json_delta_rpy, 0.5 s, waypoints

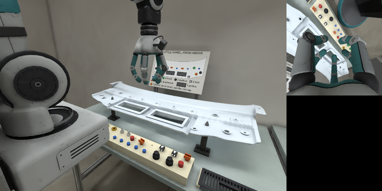R 377 -103 375, -1 -1 -100, 0 100 -1, 53, tips 0 -40 147, 31 -10 147, 19 26 147, -19 26 147, -31 -10 147. Base. Camera -66 -357 485, 80 50 -33, 53 -85 1

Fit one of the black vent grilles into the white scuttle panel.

{"arm": {"position": {"x": 13.5, "y": 111.0, "z": -61.3}, "rotation": {"roll": 0.6, "pitch": -0.3, "yaw": 0.0}, "grip": 0.26, "thumb": {"thumb_x": 0.0, "thumb_y": 8.9, "thumb_z": 0.1}, "index": {"index_x": -3.1, "index_y": 1.0, "index_z": 0.3}, "middle": {"middle_x": -1.3, "middle_y": -2.6, "middle_z": 0.3}, "ring": {"ring_x": 1.3, "ring_y": -2.4, "ring_z": 0.3}, "little": {"little_x": 3.0, "little_y": 1.0, "little_z": 0.3}}}
